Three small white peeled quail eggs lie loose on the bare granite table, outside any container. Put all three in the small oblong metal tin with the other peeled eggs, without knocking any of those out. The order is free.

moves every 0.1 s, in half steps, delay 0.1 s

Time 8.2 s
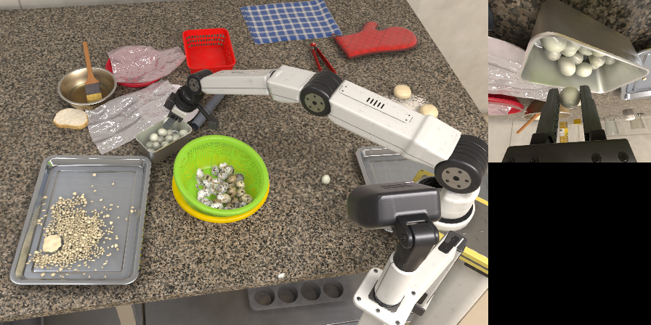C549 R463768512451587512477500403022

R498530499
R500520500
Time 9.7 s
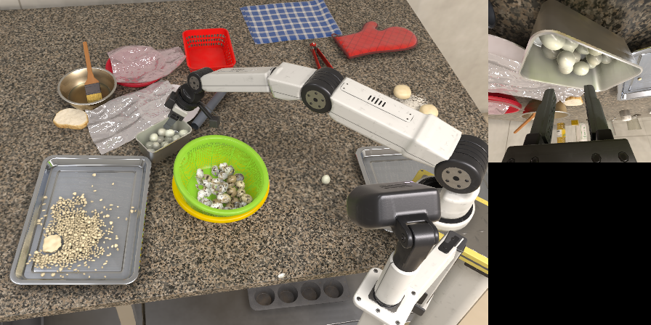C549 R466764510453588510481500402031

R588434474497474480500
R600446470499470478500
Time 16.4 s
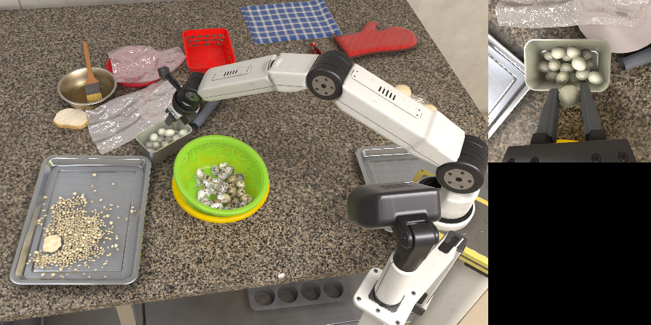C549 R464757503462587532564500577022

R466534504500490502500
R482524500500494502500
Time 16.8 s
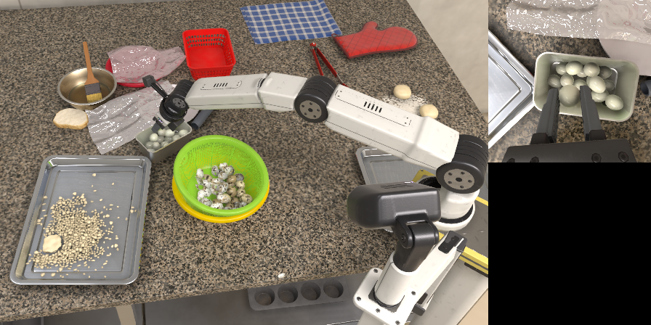C549 R458763503459587529558500581022

R500502502
hold
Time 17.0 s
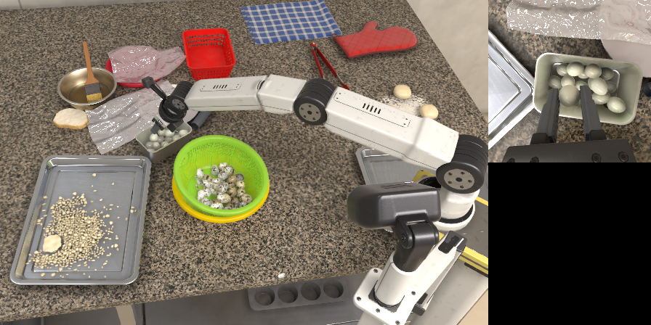C549 R458764504459587529558500581022

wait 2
R500506500
R500514500
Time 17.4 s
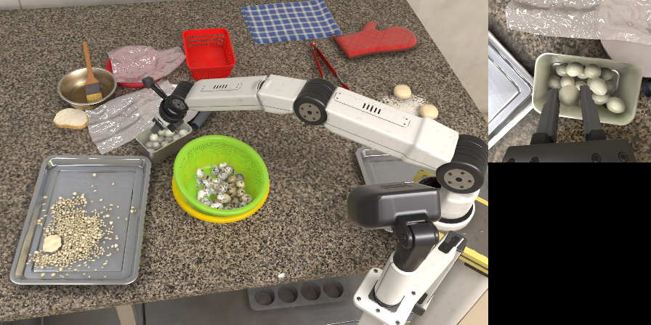C549 R458764504459587529558500581022

R500526500
R500534500
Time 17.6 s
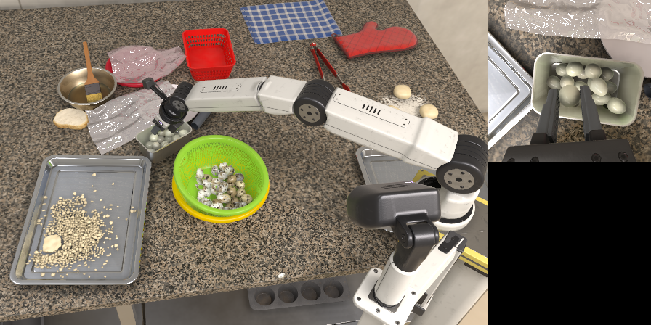C549 R458766504459587529558500581022

R500538500
R500536500
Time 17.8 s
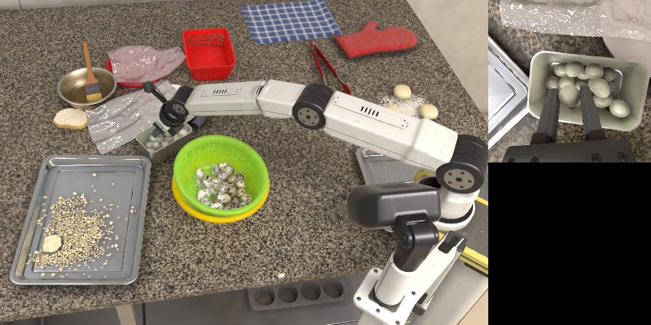C549 R458769504459587529558500581022

R500530500
R500522500
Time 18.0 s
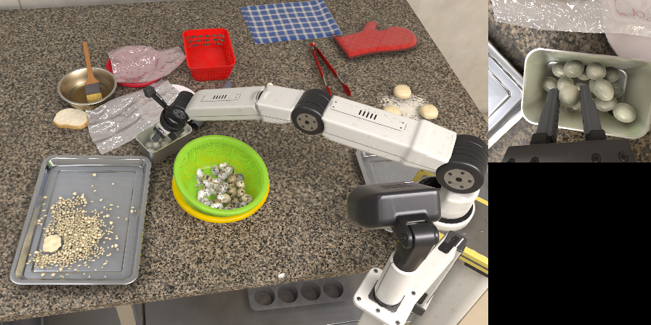C549 R458773504459587529558500581022

R500514500
R500510500500500500509
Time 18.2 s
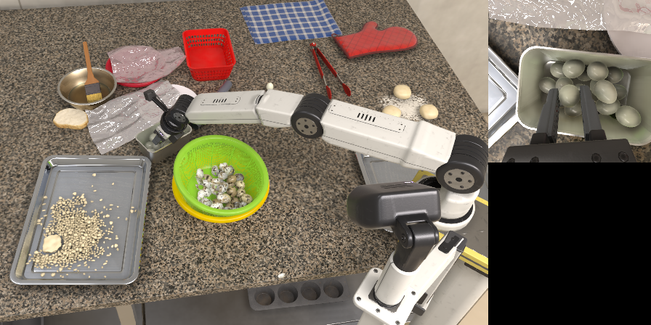C549 R458776504459587529558500581022

hold
hold
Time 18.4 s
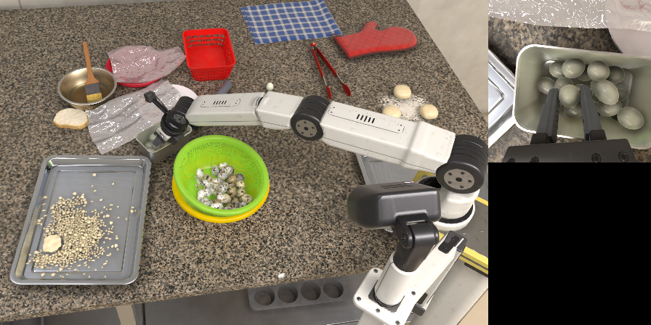C549 R458777504459587529558500581031

hold
hold
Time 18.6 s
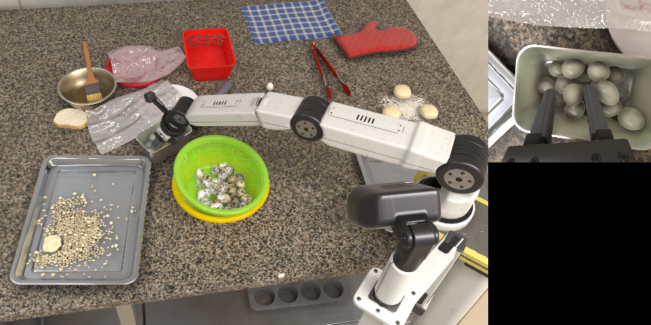C549 R458777504459587529558500581031

hold
R500490500
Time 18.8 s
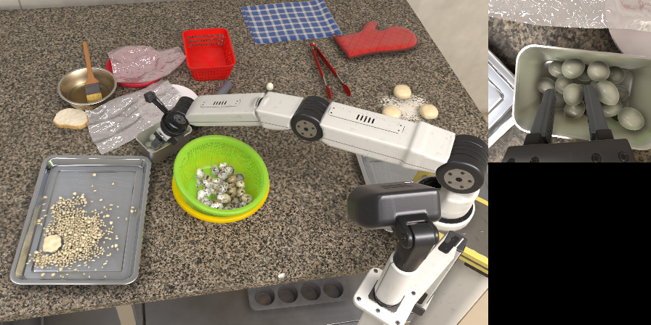C549 R458777504459587529558500581031

R500478500
R505458503
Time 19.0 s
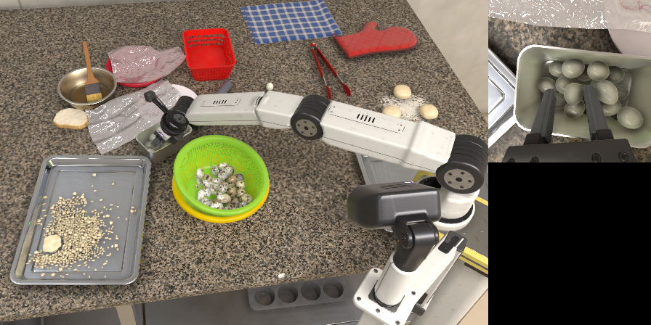C549 R458776504459587529558500581031

R512444507
R532440523500506498500
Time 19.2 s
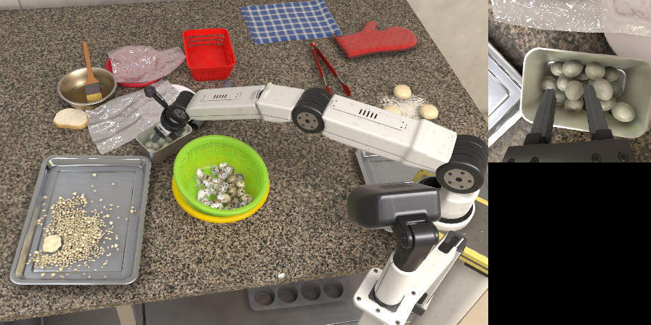C549 R458771504459586529558500581031

R555448538500510498511
R577462553500514498500
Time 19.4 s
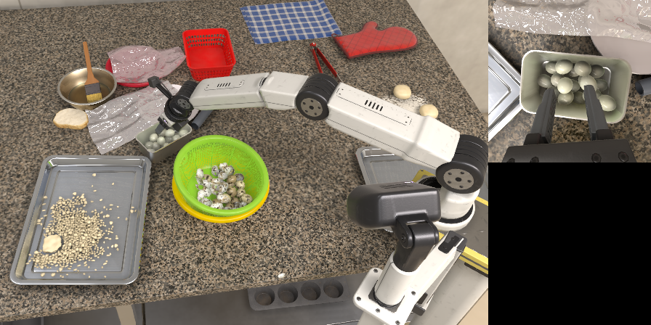C549 R463764507460587530561500580031

R594476566497518497500
R601486570497522497500
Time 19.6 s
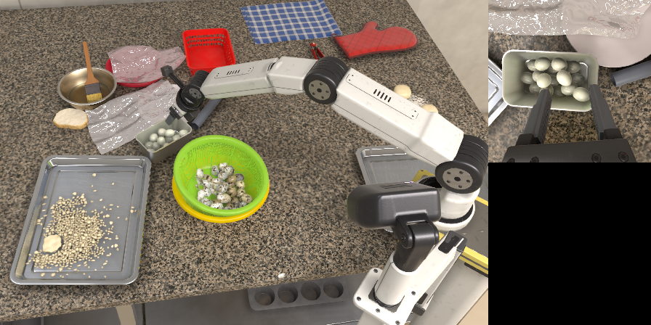C549 R474760515464587532566500575042

R602490572497522497500
R602492572497524497500
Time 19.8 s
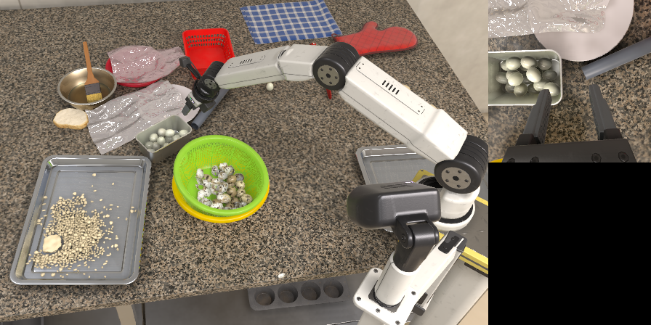C549 R485759523467588534572500569042

R602494572497526497500
R602498572497526497500
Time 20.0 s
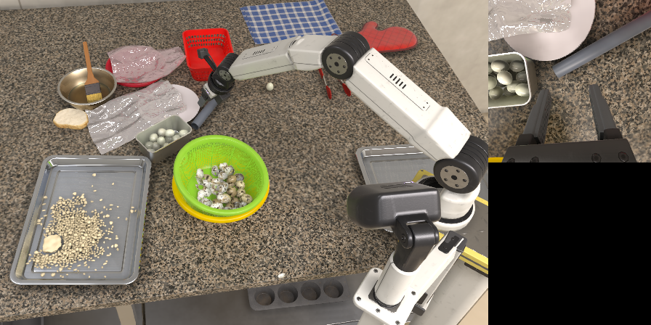C549 R496758531472589536579500562042

R602500572495526497500
R600508574495526497500
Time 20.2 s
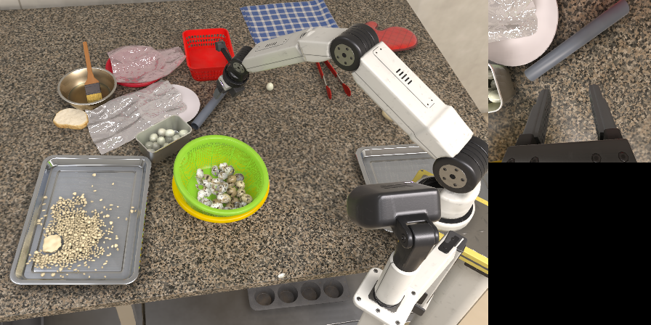C549 R505758536475589537583500556042

R597518575497524497500
R594528574500524498500
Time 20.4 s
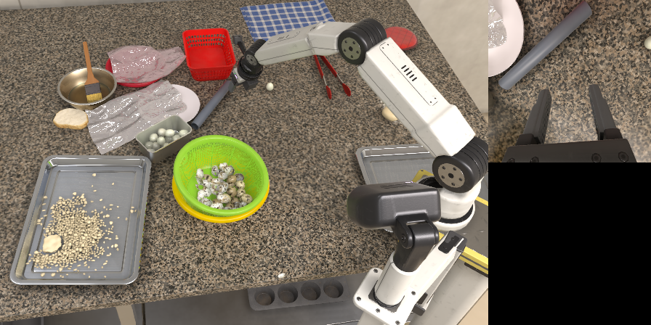C549 R515760545479590538588500548042

R592532572500522500500
R582536567500518500500
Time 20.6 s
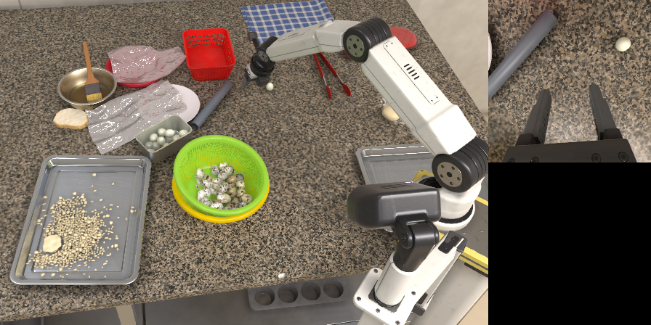C549 R528764554484590539592500538042

R568536560500514500500
R551536549500510500500
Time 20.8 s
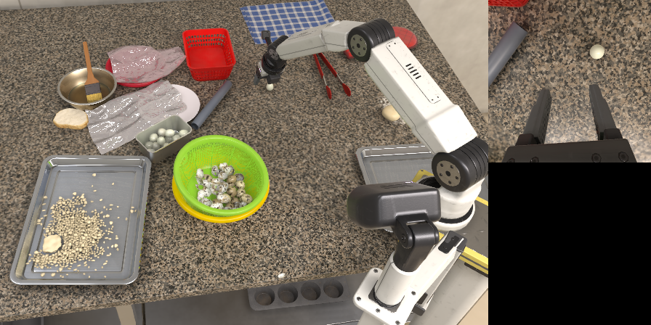C549 R535768561486591540594500533042

R534532539500508500500
R518526524
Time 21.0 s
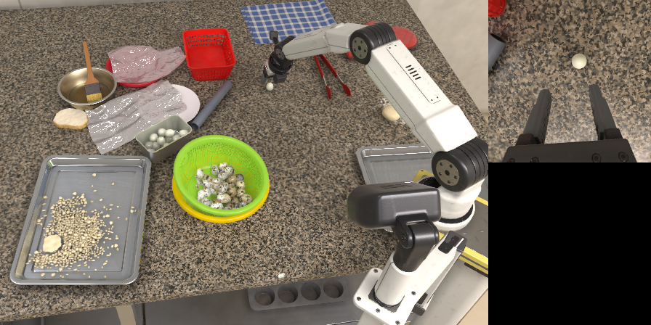C549 R539771565487591540595500530042

R507518513500502500500
R499510504
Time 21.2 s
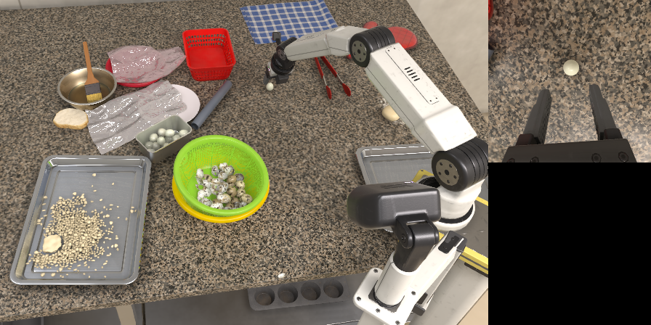C549 R540773567487591540596500530042

hold
R500500500
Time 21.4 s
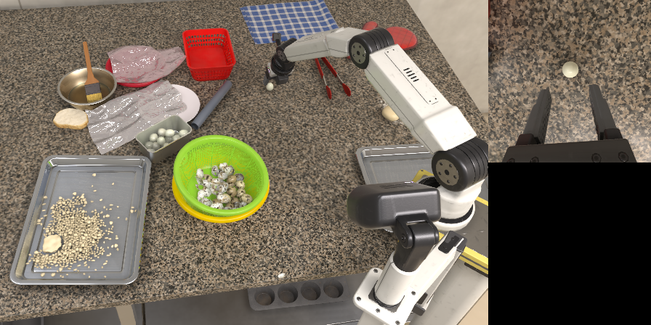C549 R540774567487591540596500529042

hold
R500500502500500500497
R497508505500500500496
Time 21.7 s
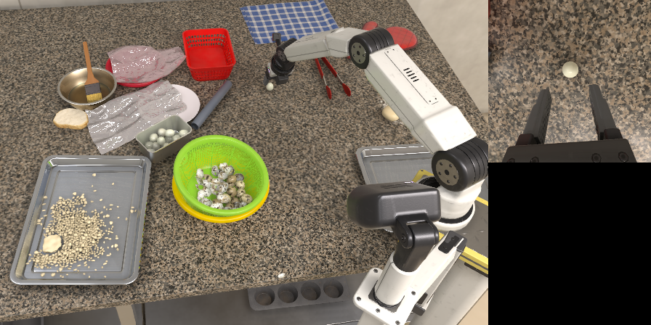C549 R540774567487591540596500529042

R496516509
R496528515500500500497
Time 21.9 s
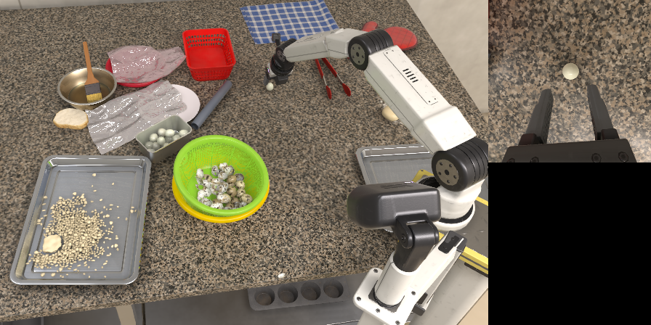C549 R540775568487591540596500529038

R495540520
R495540520500500500497
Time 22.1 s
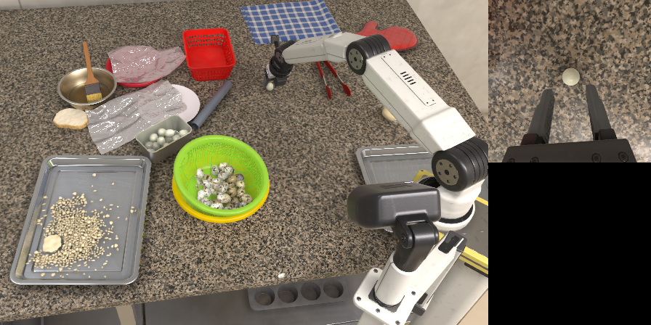C549 R540778570487591540596500529035

R496534517
R497524511500500500497
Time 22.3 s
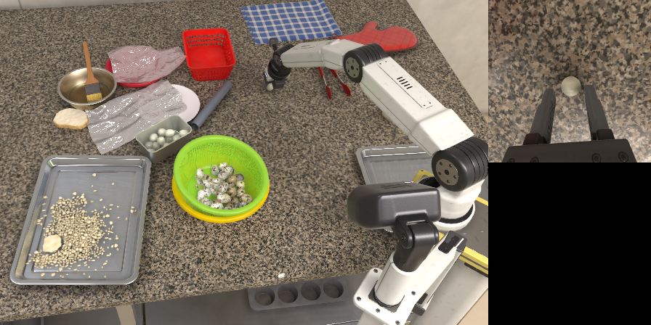C549 R539782572487591540596500529032

R499514506
R499506504502500500497
